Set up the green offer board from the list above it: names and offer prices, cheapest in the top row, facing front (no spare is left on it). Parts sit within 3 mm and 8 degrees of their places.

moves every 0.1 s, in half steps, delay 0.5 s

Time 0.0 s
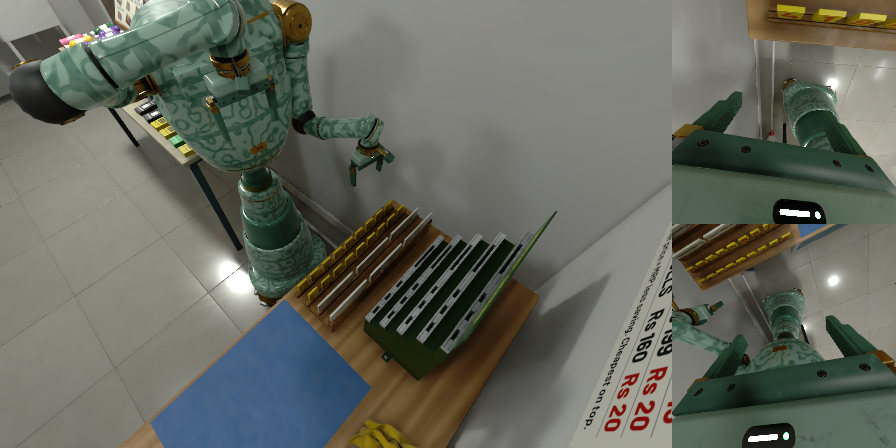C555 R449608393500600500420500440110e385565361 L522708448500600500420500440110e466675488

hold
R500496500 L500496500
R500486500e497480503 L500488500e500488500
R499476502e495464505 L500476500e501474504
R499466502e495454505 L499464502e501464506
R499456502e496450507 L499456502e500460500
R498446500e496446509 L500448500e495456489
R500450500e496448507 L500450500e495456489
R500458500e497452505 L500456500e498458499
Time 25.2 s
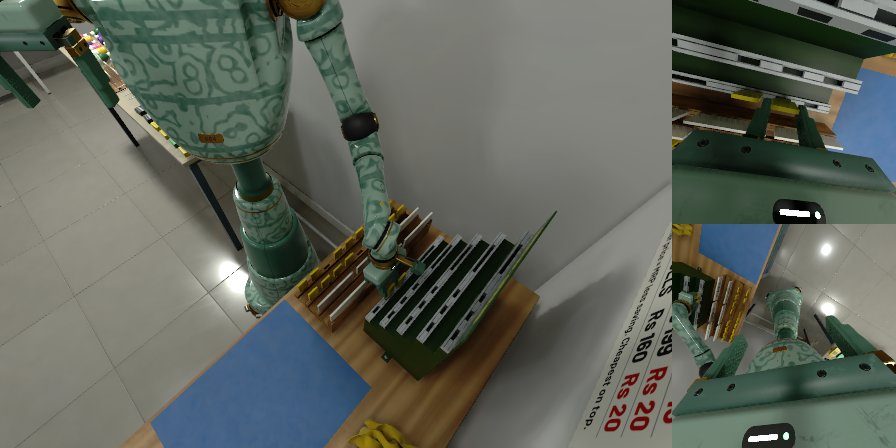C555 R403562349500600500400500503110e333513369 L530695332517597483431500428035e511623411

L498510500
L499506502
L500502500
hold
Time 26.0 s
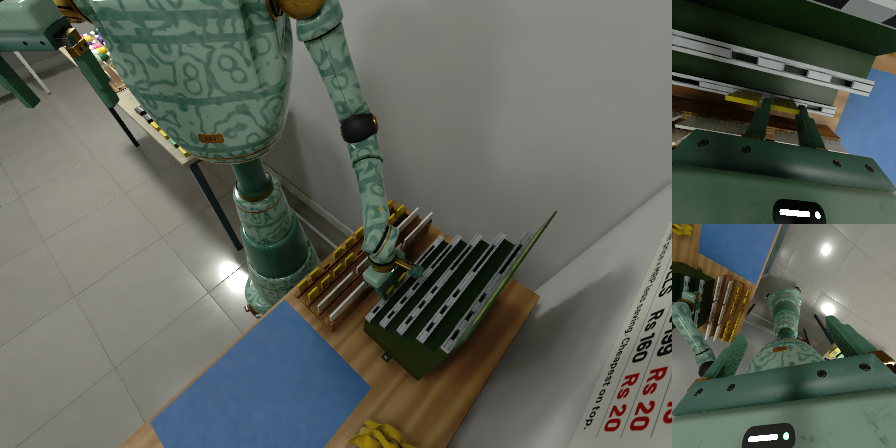C555 R403562349500600500400500503110e333513369 L530699332517597483431500428035e511623410

L500498500
hold
hold
L499496502
L494482508e508500515
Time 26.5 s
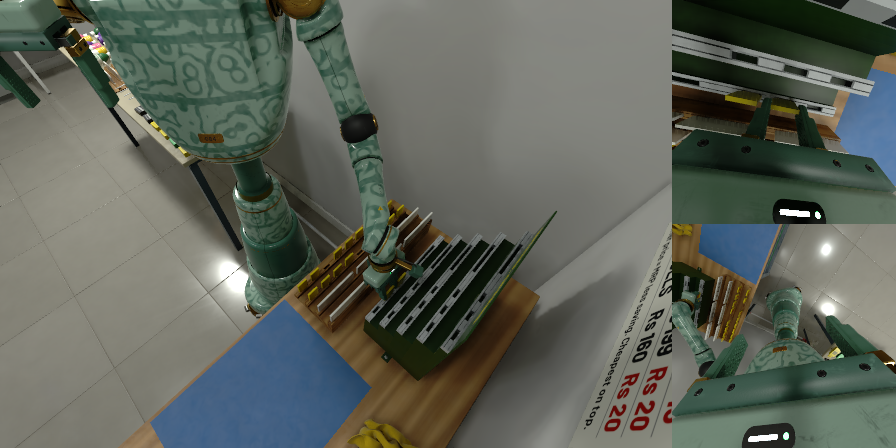C555 R403562349500600500400500503110e333513369 L530699332517597483431500428044e511623410

L483466514
L464456531
L445456548
L429480558
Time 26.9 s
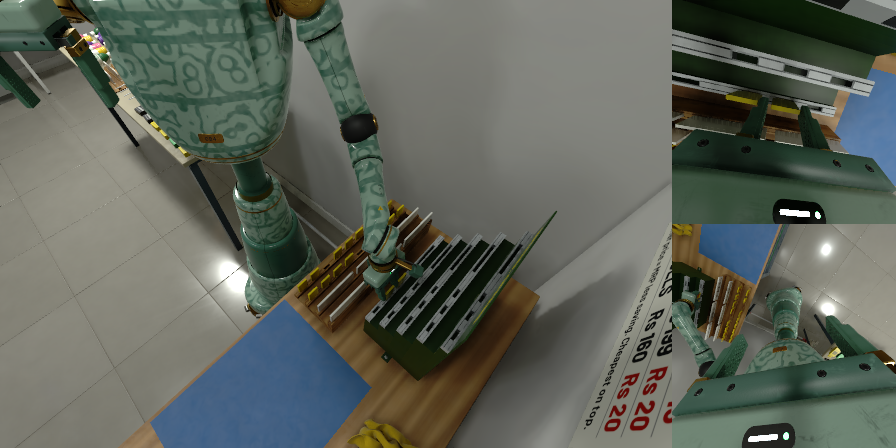C555 R403562349500600500400500503110e333513369 L530699332517597483431500428043e511623410

L420508564
L419532566
L422550563
L431566557
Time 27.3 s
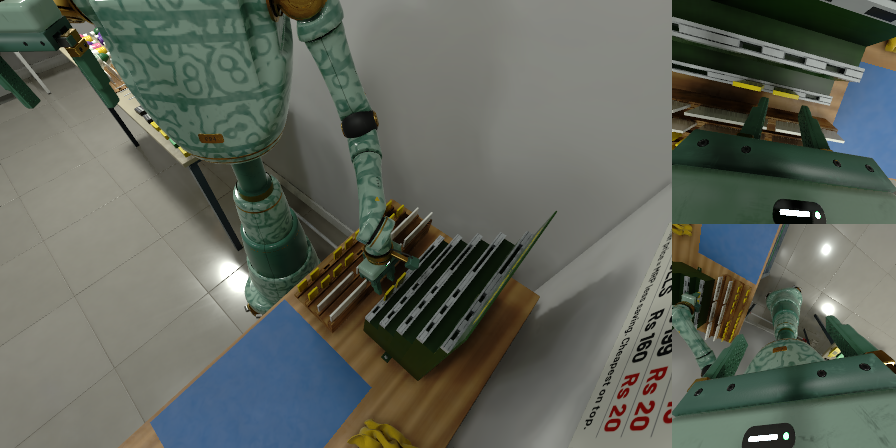C555 R403562349500600500400500503110e333513369 L526692336517597483431500428043e511624416

L441576547e478504521
L458576532e486502503
L474572520e489502490
L486558509
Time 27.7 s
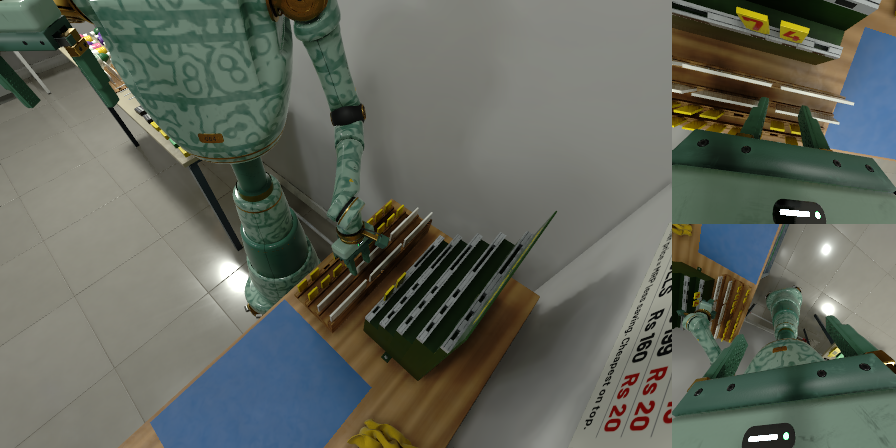C555 R403562349500600500400500503110e333513369 L509693349518597483431500428043e503627430

L497540503
L499528504
L499522502
L499514502
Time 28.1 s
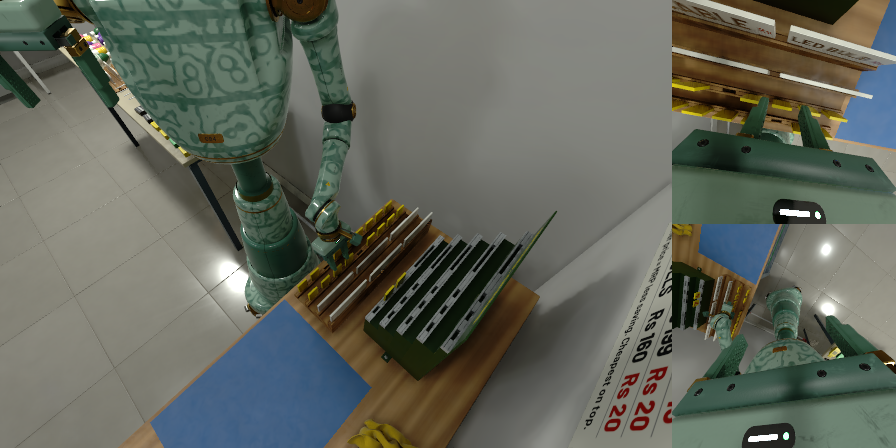C555 R403562349500600500400500503110e333513369 L496709360518597484431500428043e498628435

L500508502
hold
L500500500
hold
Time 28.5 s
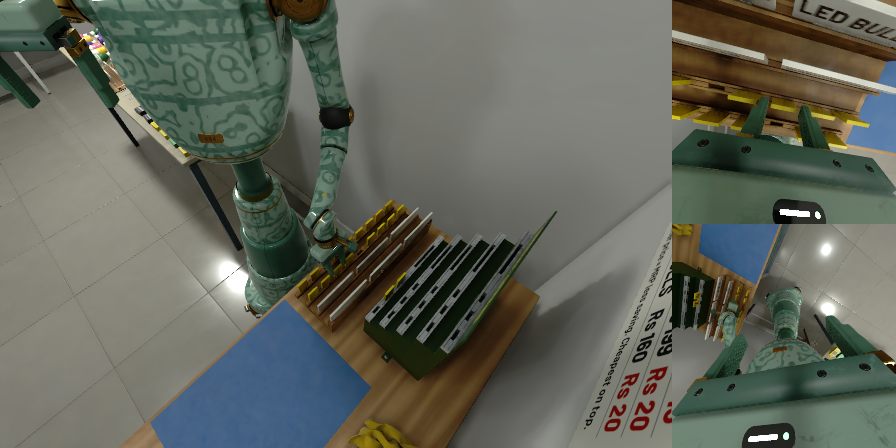C555 R403562349500600500400500503110e333513369 L495719361518597484431500428043e496629431

hold
hold
L500500500500500500460
L500500500500500500460
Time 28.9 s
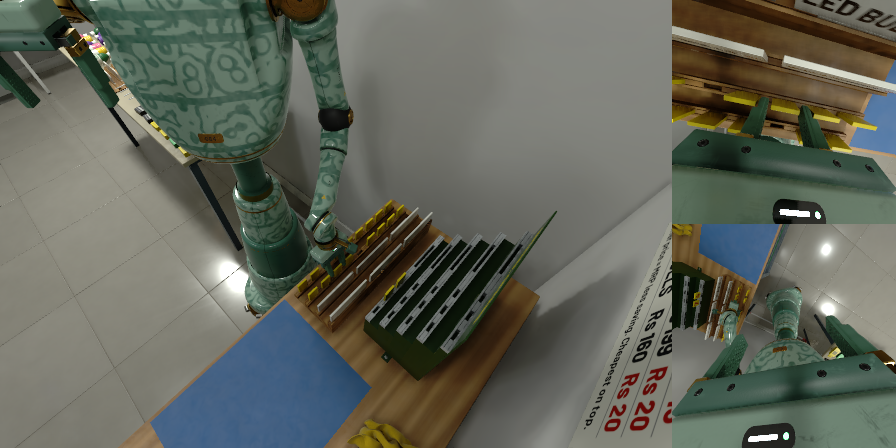C555 R403562349500600500400500503110e333513369 L494721361517597483431500428043e496629430

L500500500500500500465
hold
L500488500
L500470500
L501446498
L506422492
L516408480e512496516
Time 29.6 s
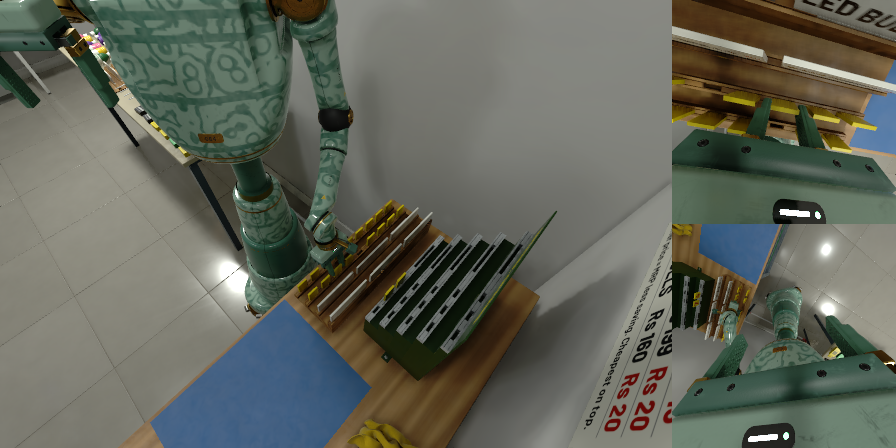C555 R403562349500600500400500503110e333513369 L494722361517597483431500428035e496629430

L526408463e513498493
L539418446e511502469
L545432430e512502446
L551446420
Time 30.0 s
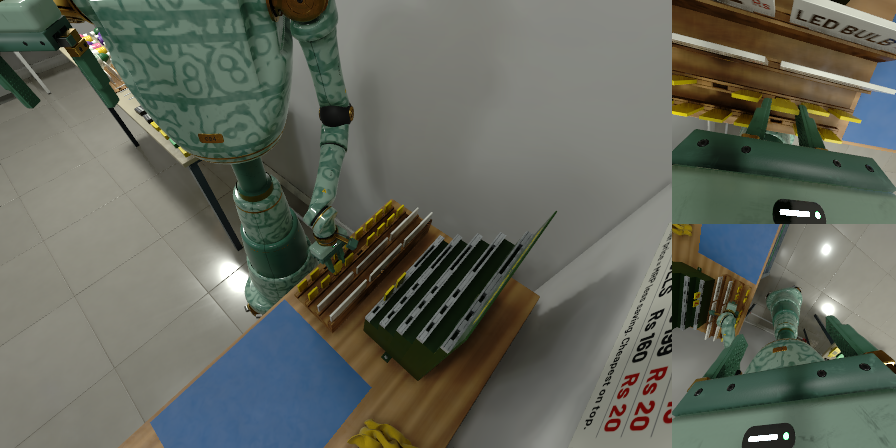C555 R403562349500600500400500503110e333513369 L495712360517597483431500428035e496629434

L555462419
L561476416
L562490414
L553508426
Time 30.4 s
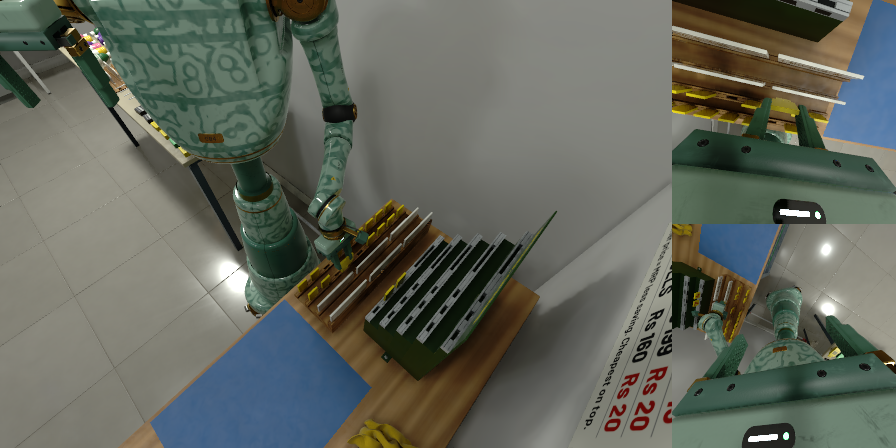C555 R403562349500600500400500503110e333513369 L501694351517597483431500428035e499628433

L537526448
L522530470
L506524490
L499518502
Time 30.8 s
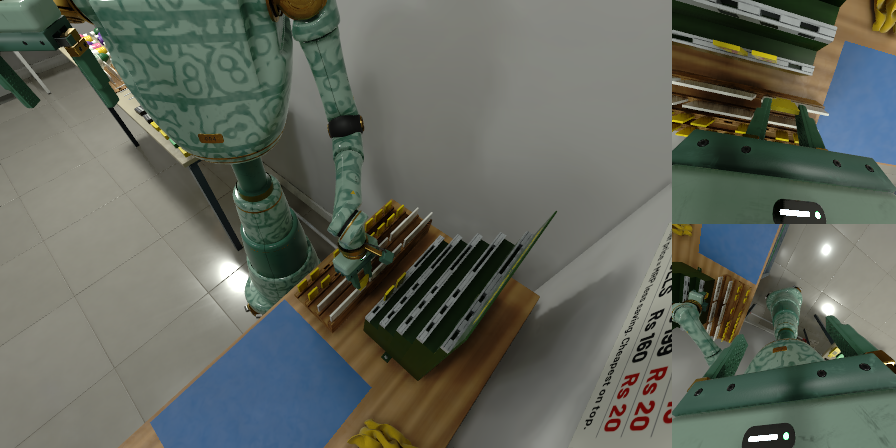C555 R403562349500600500400500503110e333513369 L514687333517597484431500428035e502627416

L499510502
L499506502
hold
hold
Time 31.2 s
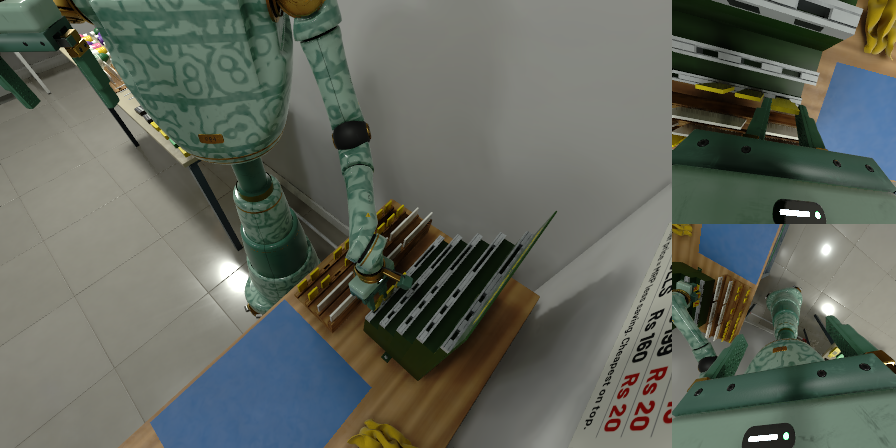C555 R403562349500600500400500503110e333513369 L521692322517597484431500428035e506623402

L500500500
hold
hold
hold
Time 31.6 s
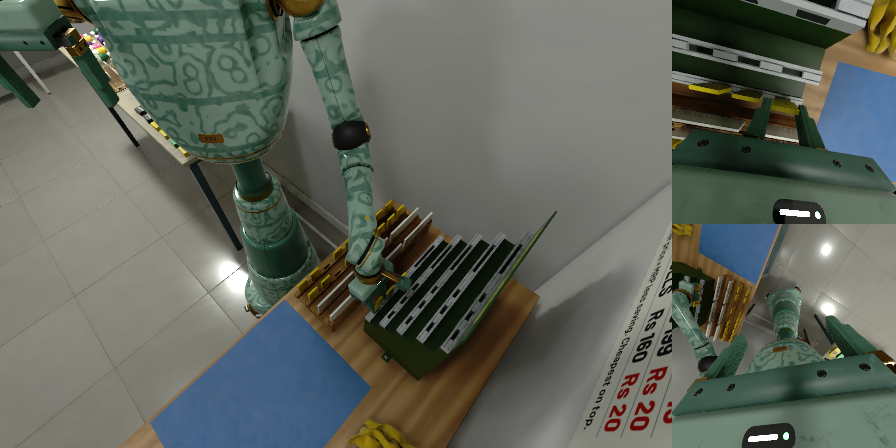C555 R403562349500600500400500503110e333513369 L521694323517597484431500428035e505622402

L500500502
L502502501
L502506501
L500508500
L500510500
L500510500
L500512502
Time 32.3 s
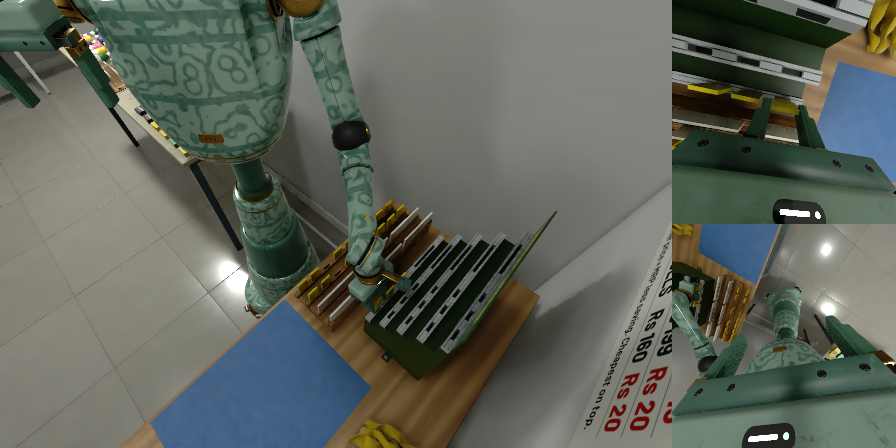C555 R403562349500600500400500503110e333513369 L521694323517597484431500428035e505622402

L500518500
L502514500
L500508500
hold
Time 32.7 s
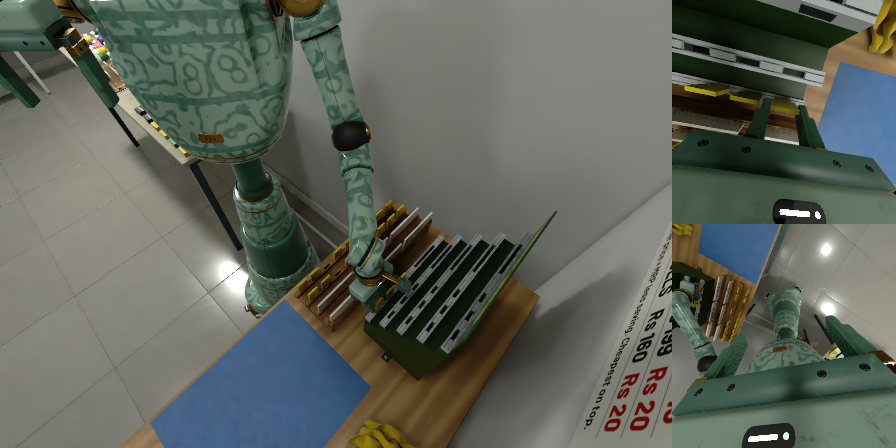C555 R403562349500600500400500503110e333513369 L521696323517597484431500428035e505622401

hold
hold
hold
L500500500500500500514
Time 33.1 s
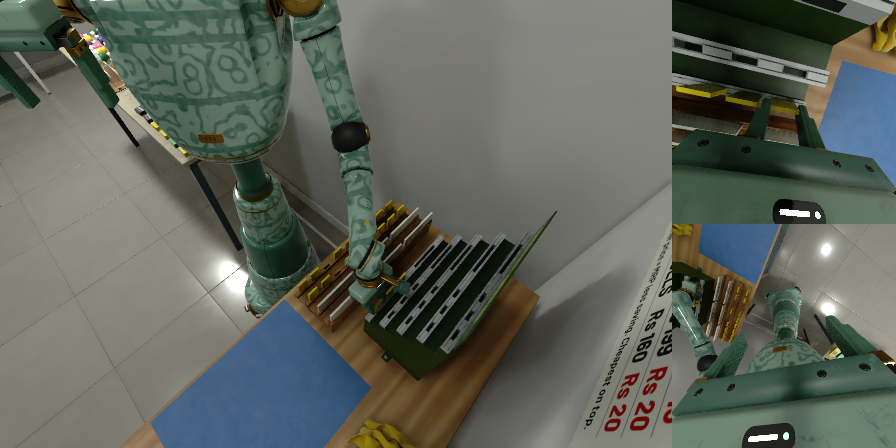C555 R403562349500600500400500503110e333513369 L521699323517597484431500428035e505622400

L500500500500500500508
hold
hold
L499498502
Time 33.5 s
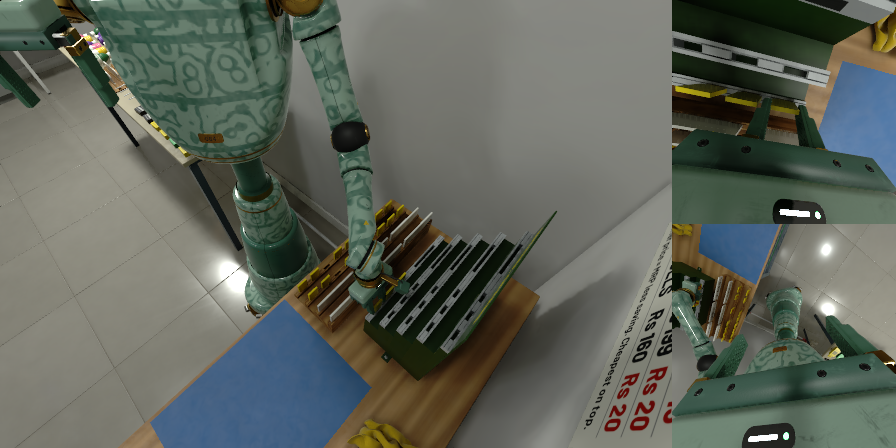C555 R403562349500600500400500503110e333513369 L521699323517597484431500428035e505622400

L497494503
L492480508
L485466516
L468462532
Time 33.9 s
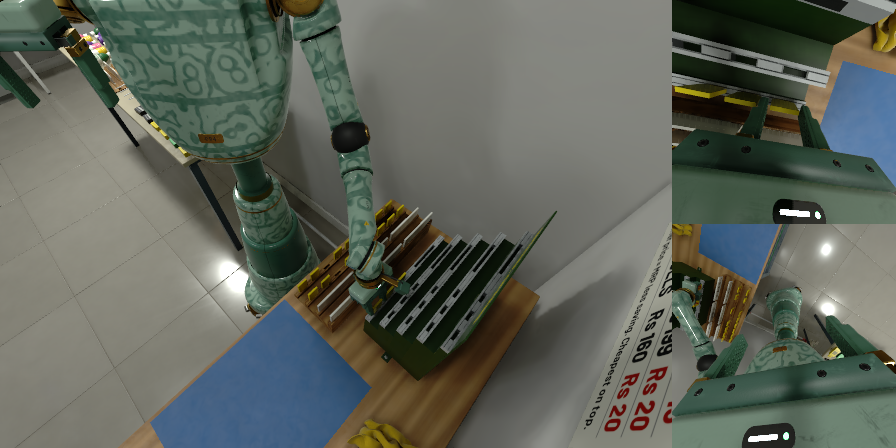C555 R403562349500600500400500503110e333513369 L521699323517597484431500428043e505622400

L450466549e487520558
L430488561
L419514568
L419530568
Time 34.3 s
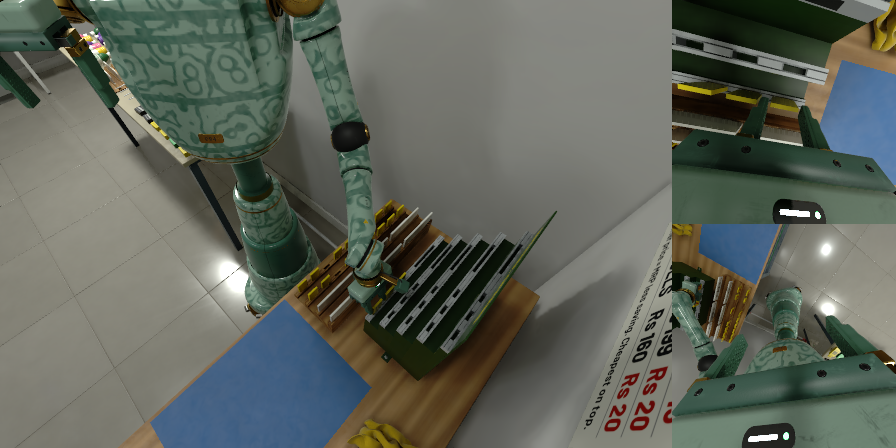C555 R403562349500600500400500503110e333513369 L520697323517597484431500428043e505623402

L421540568
L425548565
L426556560
L427564558e476502528
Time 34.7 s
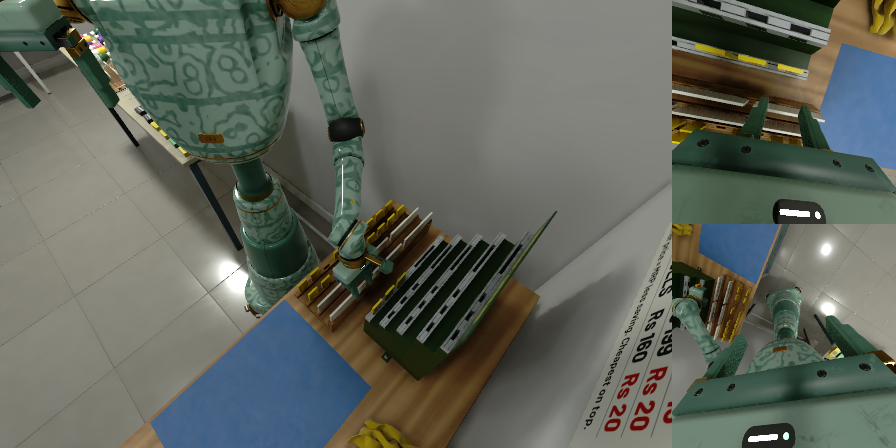C555 R403562349500600500400500503110e333513369 L510691333517597483431500428043e501627414

L434566552
L449566538
L463564525
L480552513
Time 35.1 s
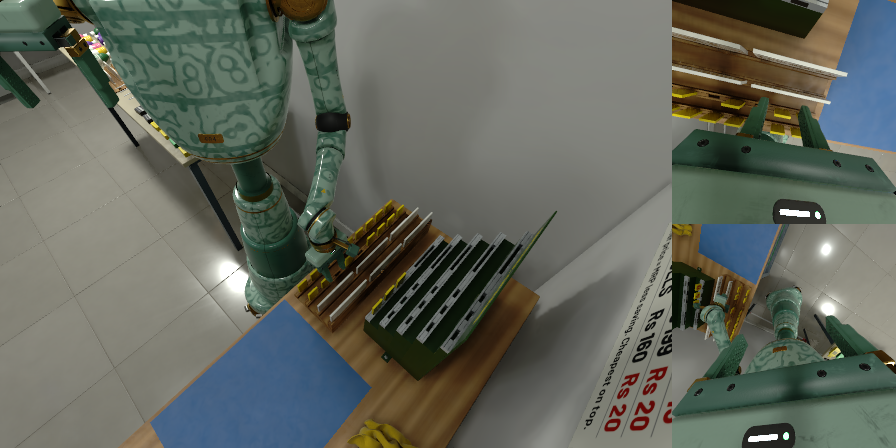C555 R403562349500600500400500503110e333513369 L492699348518597484431500428043e493630427

L493540506
L499530502
L500522500
L500514500
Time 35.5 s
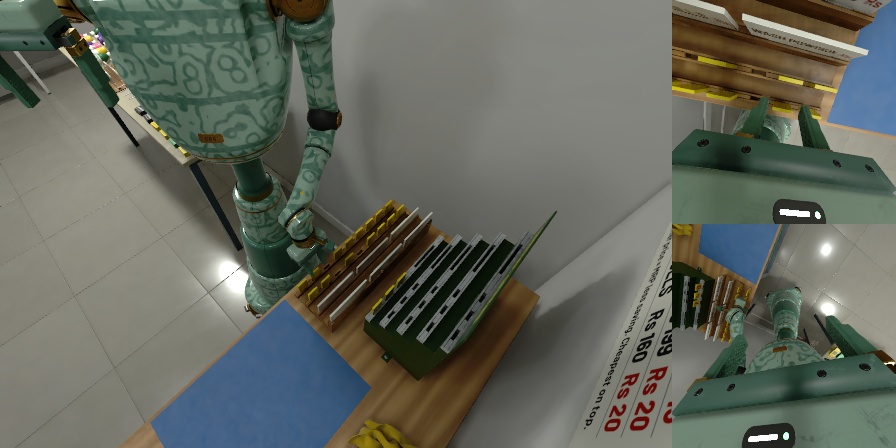C555 R403562349500600500400500503110e333513369 L478714359518597484431501428043e487630430

L500506500
hold
hold
L500502502
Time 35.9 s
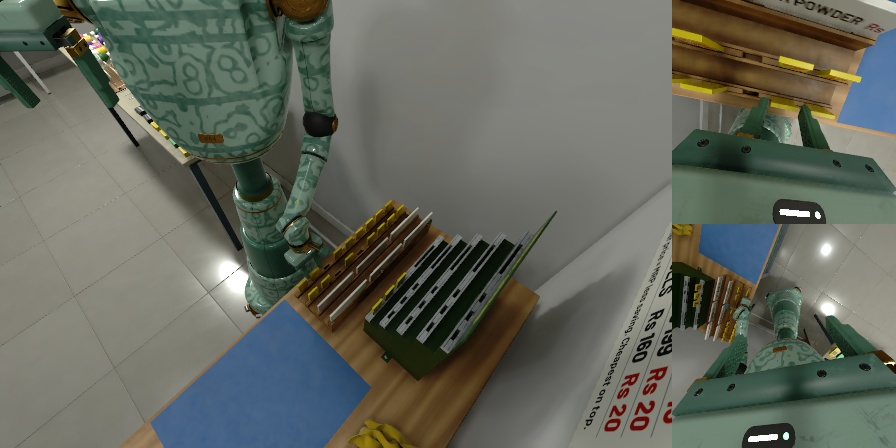C555 R403562349500600500400500503110e333513369 L475724360518597484431500428043e485630426

hold
hold
hold
L500498500500500500460
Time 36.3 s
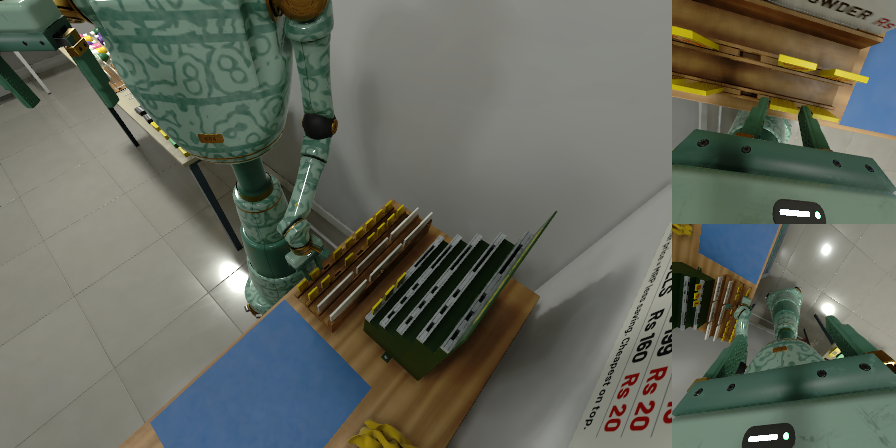C555 R403562349500600500400500503110e333513369 L475726360517597484431500428043e485630425

L500500500500500500460
L500500500500500500460
hold
L500490502
L500470502
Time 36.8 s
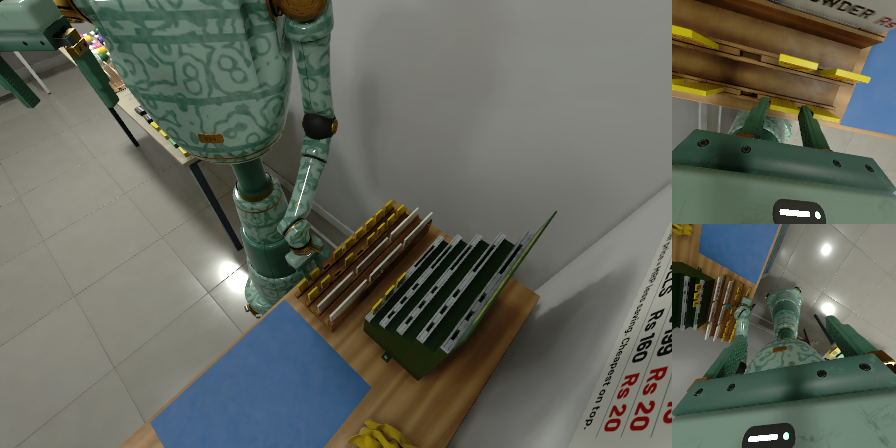C555 R403562349500600500400500503110e333513369 L475727360517597484431500428043e485630424

L504446499
L512426497e514498536
L525412492e518496533
L541408484e518496527
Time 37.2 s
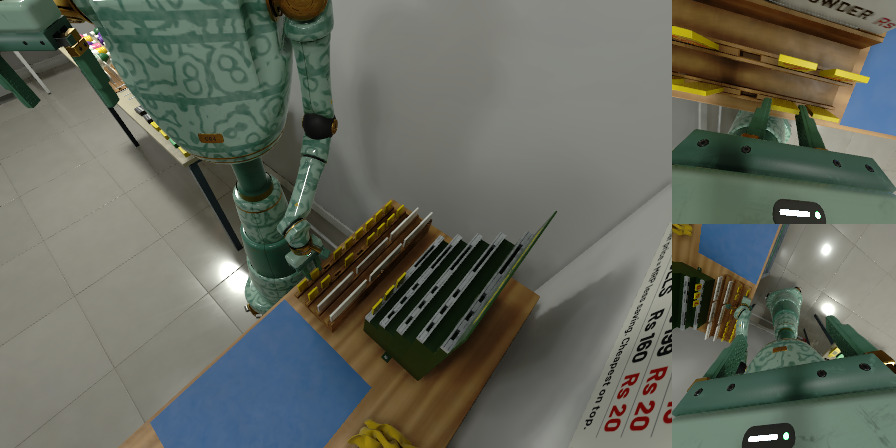C555 R403562349500600500400500503110e333513369 L475726360517597484431500428035e485630424

L559414478e522498513
L571422471e527498500
L579430467e532496488
L585436468
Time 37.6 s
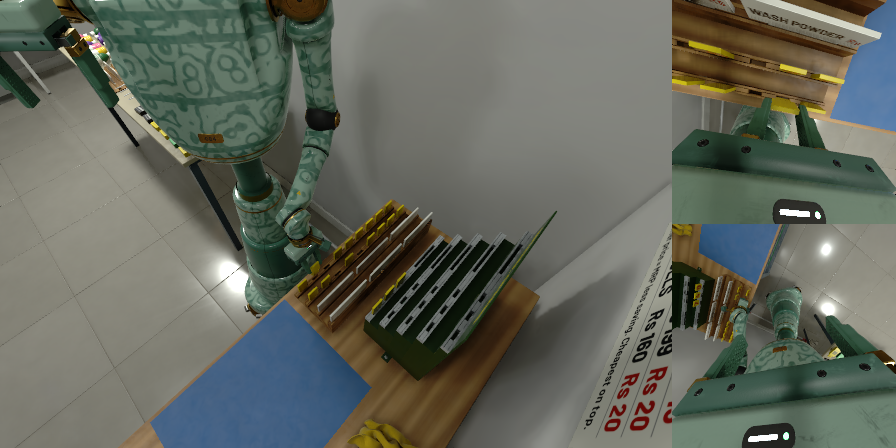C555 R403562349500600500400500503110e333513369 L477713360517597483431500428035e487630431

L589440467
L589444469
L591450469
L591456467e550488466
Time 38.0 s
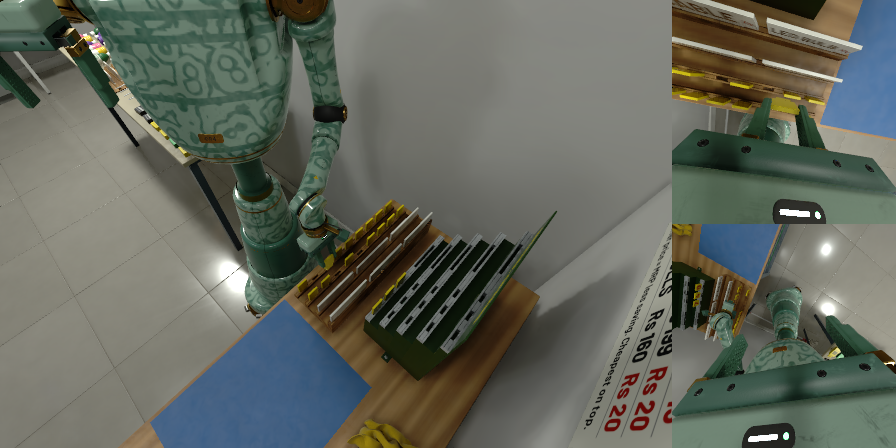C555 R403562349500600500400500503110e333513369 L490694355517597483431500428035e492629435

L592462464
L595468466
L595478468
L595492468
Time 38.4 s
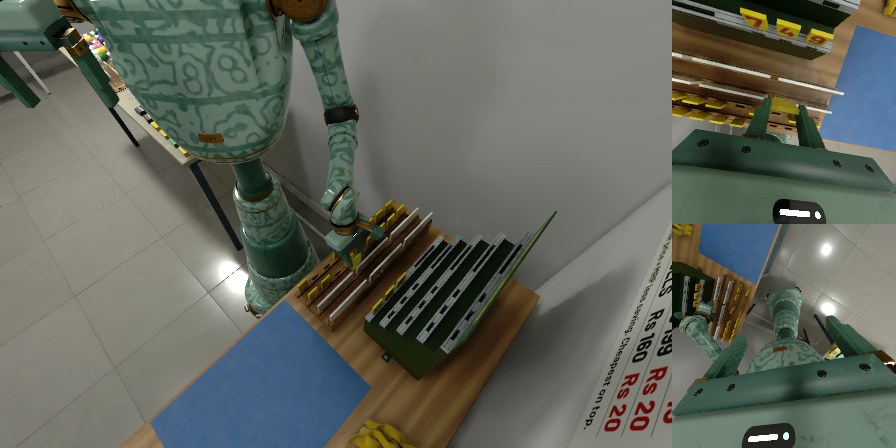C555 R403562349500600500400500503110e333513369 L510682348517597484431500428035e500628430

L580508471498500499500
L555526481
L529532491
L509526496
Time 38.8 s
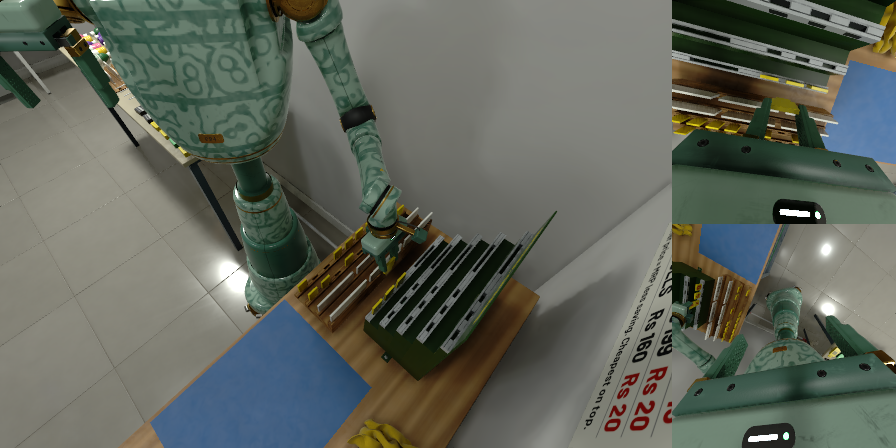C555 R403562349500600500400500503110e333513369 L531674340517597484431500428035e510625422

L500518498
L498510500
L498506500
L500504500
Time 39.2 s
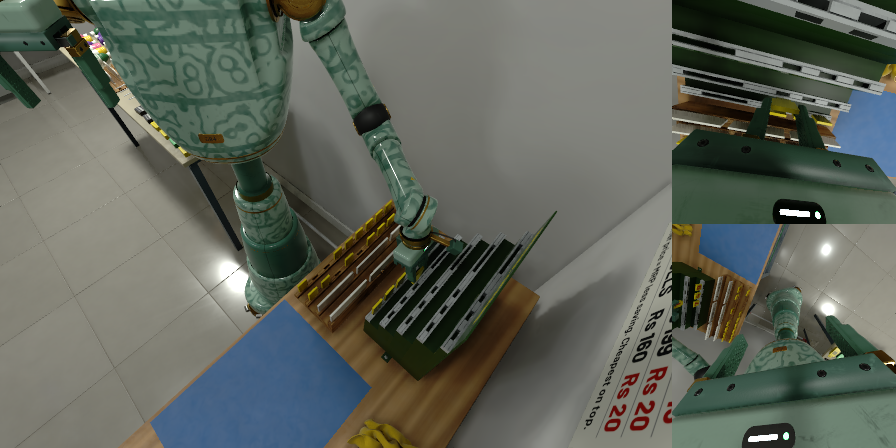C555 R403562349500600500400500503110e333513369 L547677334517597484431500428035e518620414

hold
hold
L498500500
hold
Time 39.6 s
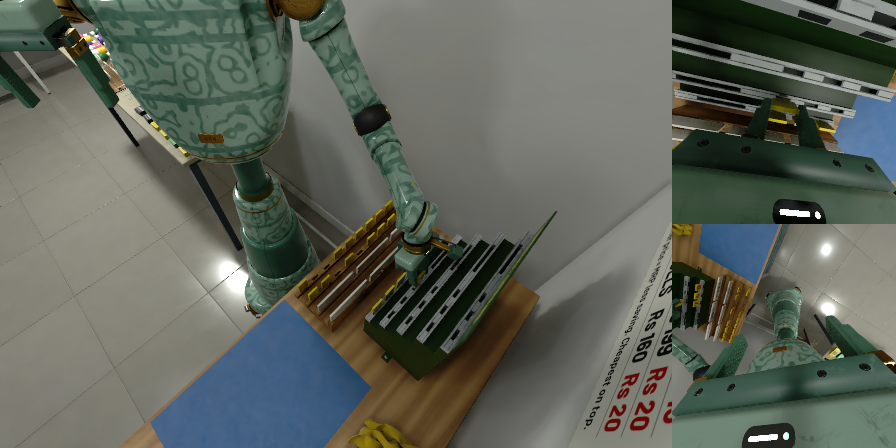C555 R403562349500600500400500503110e333513369 L547681334518597483431500428035e519620413

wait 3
L498502500
L498506499
L500508498
L500510500
L500510502
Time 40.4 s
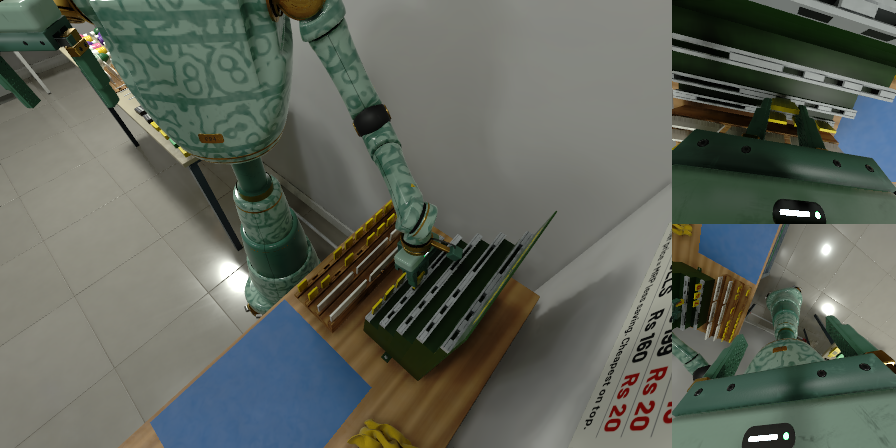C555 R403562349500600500400500503110e333513369 L547681334518597483431500428035e519620413

L500514502
L500518500
L500514498
L500508500
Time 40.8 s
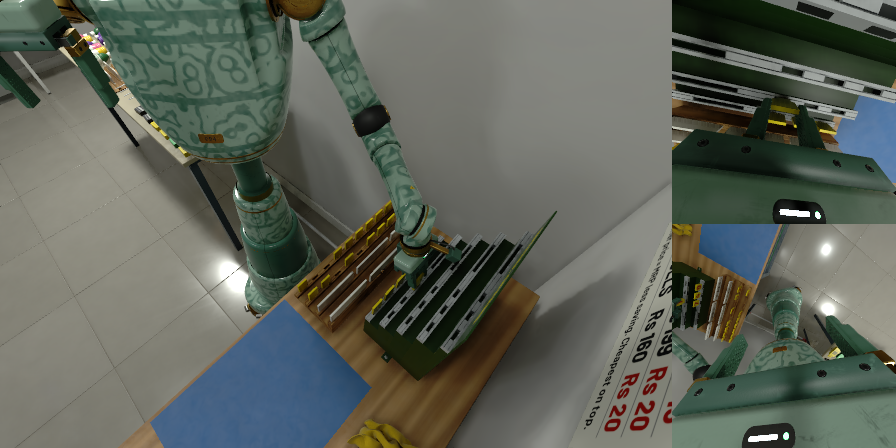C555 R403562349500600500400500503110e333513369 L547683333518597483431500428035e518620412

hold
hold
hold
hold
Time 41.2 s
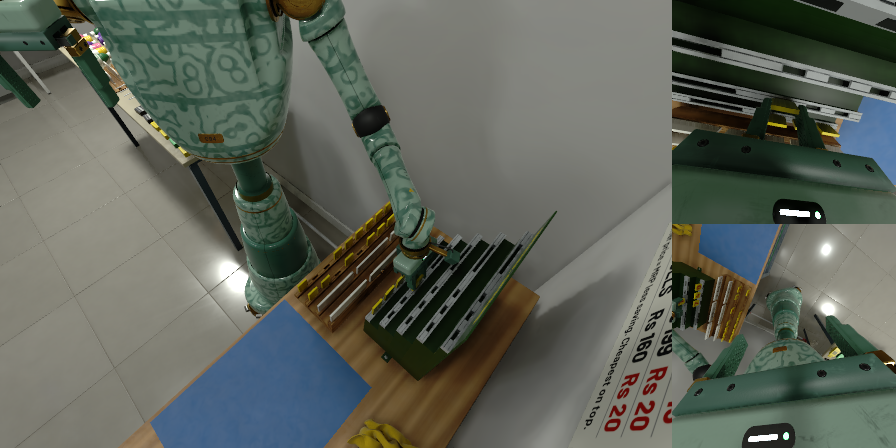C555 R403562349500600500400500503110e333513369 L547686333518597483431500428035e518620412

L498502500500500500514
L498500500500500500508
hold
hold
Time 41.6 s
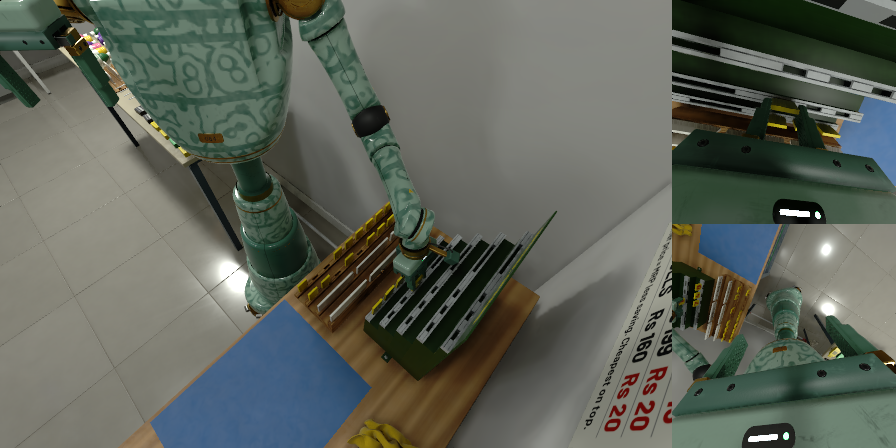C555 R403562349500600500400500503110e333513369 L547686334518597483431500428035e518620412

hold
L499496502
L494480508
L483462516
